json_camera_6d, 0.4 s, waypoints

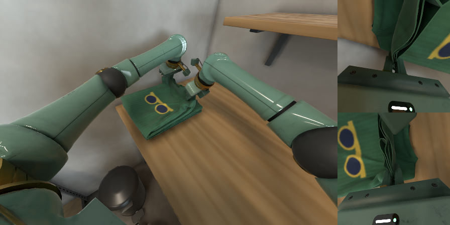R 95 -74 537, -24 31 92, 82 -45 36, 6. L -2 -175 639, -15 43 89, -81 46 -36, 8. Base. Head 28 44. Camera 422, 0 -72 -69
{"right": {"position": [0.095, -0.074, 0.537], "rotation": [-0.527, -0.837, 0.145, 0.816, -0.451, 0.360], "gripper": 0.006}, "left": {"position": [-0.002, -0.175, 0.639], "rotation": [0.562, 0.779, -0.279, -0.813, 0.457, -0.360], "gripper": 0.008}, "base": [0.000, 0.000, 0.000], "head": [0.490, 0.767]}

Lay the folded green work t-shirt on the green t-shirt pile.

{"right": {"position": [0.100, -0.071, 0.546], "rotation": [-0.519, -0.842, 0.148, 0.817, -0.438, 0.375], "gripper": 0.005}, "left": {"position": [0.004, -0.172, 0.647], "rotation": [0.555, 0.783, -0.281, -0.815, 0.443, -0.374], "gripper": 0.005}, "base": [0.000, 0.000, 0.000], "head": [0.488, 0.768]}
